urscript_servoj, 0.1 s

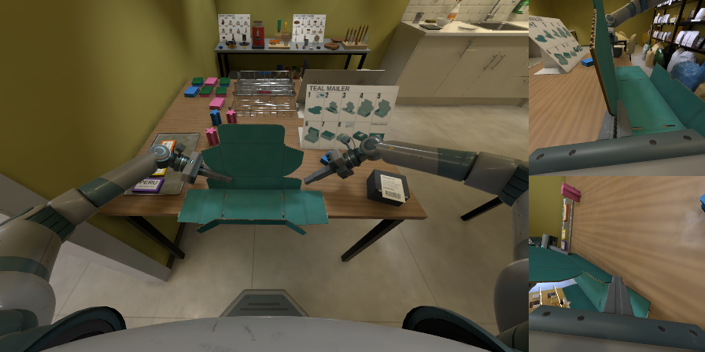R joints 74 54 -96 96 -53 46 -166, 585 -180 827, -1 74 -67, 4 -67 -74, 0. L joints 45 49 -58 90 126 -60 -73, 581 142 847, -5 -91 -42, -99 1 10, 3. Torso joints 682. Base. Head 0 50. Camera 133 -1 1402, 64 0 -77, 0 -100 0
servoj([1.2830, 0.9479, -1.6787, 1.6714, -0.9293, 0.8062, -2.8925]) # right
rq_move(255) # right
servoj([0.7920, 0.8465, -1.0098, 1.5770, 2.1905, -1.0518, -1.2777]) # left
rq_move(250) # left
set_torso([0.682])
set_base([0.000, 0.000, 0.0000])
set_head([-0.0014, 0.8732])

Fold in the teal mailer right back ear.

servoj([1.2880, 0.8933, -1.6970, 1.6295, -0.9178, 0.7937, -2.8998]) # right
servoj([0.7916, 0.8485, -1.0085, 1.5818, 2.1890, -1.0486, -1.2797]) # left
rq_move(252) # left
set_torso([0.680])
set_base([0.000, 0.000, 0.0001])
